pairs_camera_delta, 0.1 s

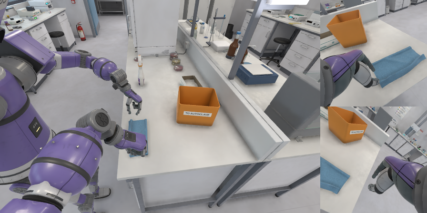R -90 175 556, -4 74 68, 99 -6 13, 10, tips 15 29 124, 15 66 125, 7 43 75, -10 40 66. L -157 36 849, -18 92 36, -98 -14 -14, 13, tips 15 -27 124, 15 -67 126, 7 -43 74, -10 -40 66. Camera 673, 2 -74 -68

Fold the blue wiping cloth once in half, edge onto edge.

R: position x=+0 y=+0 z=+0 grip=+1 thumb thumb_x=+0 thumb_y=+0 thumb_z=+0 index index_x=-1 index_y=+0 index_z=+0 middle middle_x=+0 middle_y=+0 middle_z=+0 ring ring_x=+0 ring_y=+0 ring_z=+0 | L: position x=+10 y=-45 z=+19 rotation rx=-0.2 ry=+4.9 rz=-0.9 grip=-1 thumb thumb_x=+0 thumb_y=+0 thumb_z=+0 index index_x=+0 index_y=+0 index_z=+0 middle middle_x=+0 middle_y=+0 middle_z=+0 ring ring_x=+0 ring_y=+0 ring_z=-1
